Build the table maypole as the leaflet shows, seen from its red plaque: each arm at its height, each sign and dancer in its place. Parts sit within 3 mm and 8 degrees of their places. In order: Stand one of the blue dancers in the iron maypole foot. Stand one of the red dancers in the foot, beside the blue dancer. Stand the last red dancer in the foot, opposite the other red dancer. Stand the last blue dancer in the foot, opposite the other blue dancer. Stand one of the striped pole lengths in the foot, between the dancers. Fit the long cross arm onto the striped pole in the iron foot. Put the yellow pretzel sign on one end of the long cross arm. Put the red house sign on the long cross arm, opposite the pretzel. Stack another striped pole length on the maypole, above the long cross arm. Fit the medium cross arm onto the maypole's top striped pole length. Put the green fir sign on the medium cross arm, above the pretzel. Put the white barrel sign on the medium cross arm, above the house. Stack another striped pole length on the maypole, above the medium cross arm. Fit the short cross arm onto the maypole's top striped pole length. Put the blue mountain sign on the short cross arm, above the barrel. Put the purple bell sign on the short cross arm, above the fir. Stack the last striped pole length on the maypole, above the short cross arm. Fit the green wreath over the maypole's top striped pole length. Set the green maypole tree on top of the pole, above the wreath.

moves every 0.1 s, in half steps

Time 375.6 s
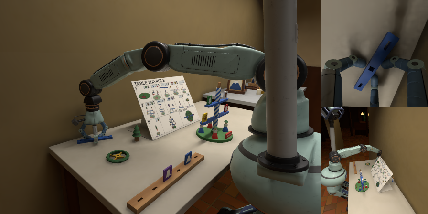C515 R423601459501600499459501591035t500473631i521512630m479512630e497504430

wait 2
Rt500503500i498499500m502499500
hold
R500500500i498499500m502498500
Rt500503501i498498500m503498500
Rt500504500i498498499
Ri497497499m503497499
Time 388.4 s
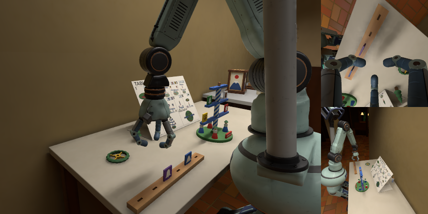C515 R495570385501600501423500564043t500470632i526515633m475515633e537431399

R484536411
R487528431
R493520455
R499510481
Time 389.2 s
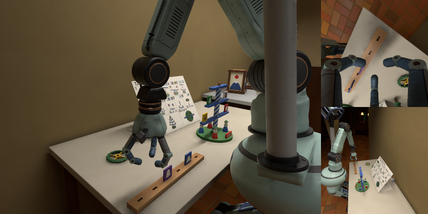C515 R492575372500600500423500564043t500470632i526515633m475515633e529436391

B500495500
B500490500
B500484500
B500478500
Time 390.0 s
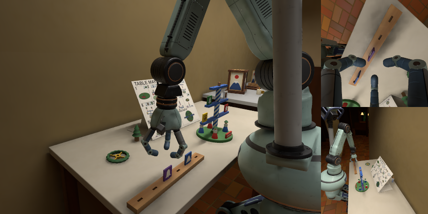C515 R505575386500600500423500564043t500470632i526515633m475515633e540436404

B500465500
B500465500
B500465500
B500467500
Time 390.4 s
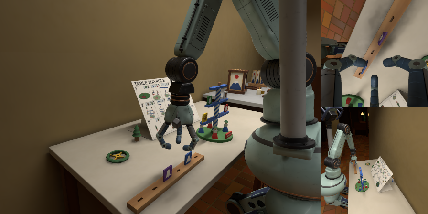C515 R515575397500600500423500564043t500470632i526515633m475515633e550436415

B500471499
B500475499
B500479500
B500484500
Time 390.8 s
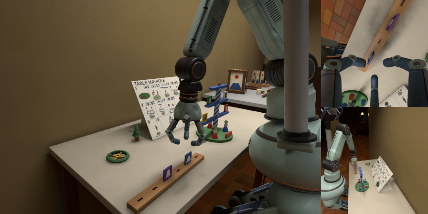C515 R522575405500600500423500564043t500470632i526515633m475515633e558436424

B500490500
hold
hold
hold
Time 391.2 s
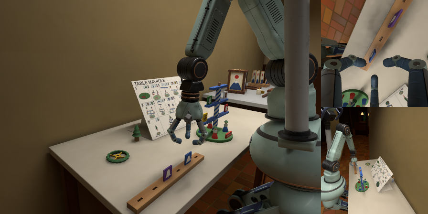C515 R523575406500600500423500564043t500470632i526515633m475515633e560436425

hold
hold
hold
hold
R502512500t500502500i499499499m501499499
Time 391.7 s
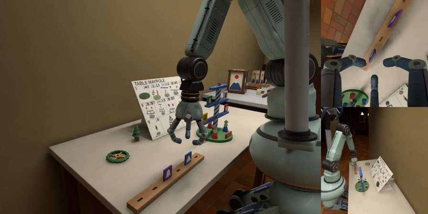C515 R523575406500600500423500564043t500470632i526515633m475515633e560436425

R503522503t500504499i496497498m504498498
R503524503t500501500i499499499m501499499
R502518500500498500500t500503499i496498499m504498499
R502510500t500500501i500500501m500500501
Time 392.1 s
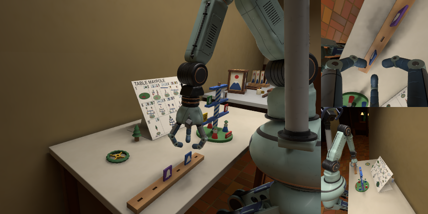C515 R524579406500600500423500564038t500473632i523513632m477513631e556438425

Rt500502499i497499499m503499499
Rt500500501i500500501m500500501
R500500500t500502499i496498499m503498499
R500504500t500501500i499500500m500500501
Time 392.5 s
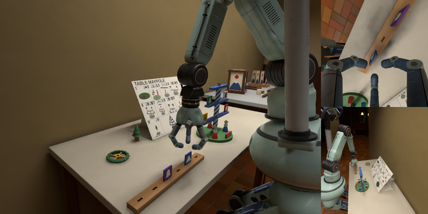C515 R524580407500600500423500564033t500475632i521512632m479512631e556438425

R500518502t500504501i497498501m503498501
R499534504500502500500t500501500i499500500m501500500
R499544504t500503499i496498498m504498498
R500546502t500500499i499499500m501499500
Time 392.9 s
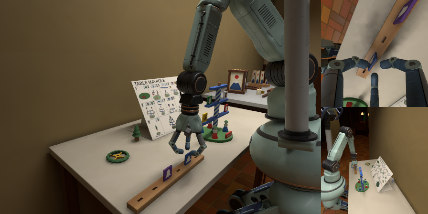C515 R524587407500600500423500564028t500477632i518511631m482511631e551442424

R500538500t500502499i497498499m503498499
R500526498t500500501i501500501m499500501
R502514500t500502500i498499499m503499499
R500504500t500500501i500500501m500500501
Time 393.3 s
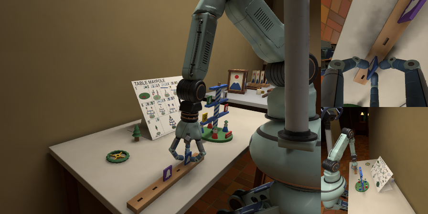C515 R524592407500600500423500564025t500478632i517510631m483510631e546447423

Ri501501501m499501501
Rt500500501
Rt500505501i497498501m503498501
hold
Rt500505500
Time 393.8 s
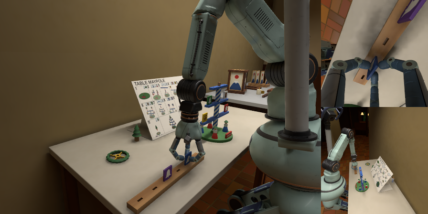C515 R524592407500600500423500564019t500483633i515509633m485509633e546447423

Rt500504500i496497500m505497500
Rt500504500i495498500m505497500
Rt500504500i495498500
Rt500504500i495498500m505497500
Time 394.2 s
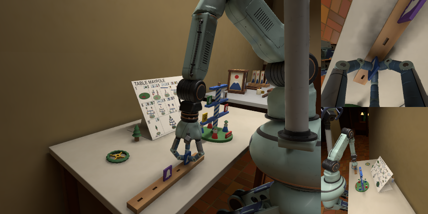C515 R524592407500600500423500564010t500487633i511507633m489506633e546447423

Ri495497500m505497500
Rt500499499m500500499
Rt500499499i495496499m499500499
Rt500502498i499498498m502498498
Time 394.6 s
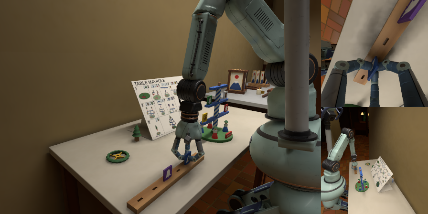C515 R524592407500600500423500564006t500486633i506504633m491506633e546447423

Rt500506498i497497497m506496497
R500498500t500507497i496497496m507495496
R500492500
R501484502
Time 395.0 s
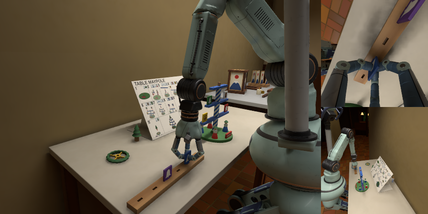C515 R524591407500600500423500564003t500488633i507505633m493505632e547446423

R501470502i496496496
R505456505
R515438522
R525424541
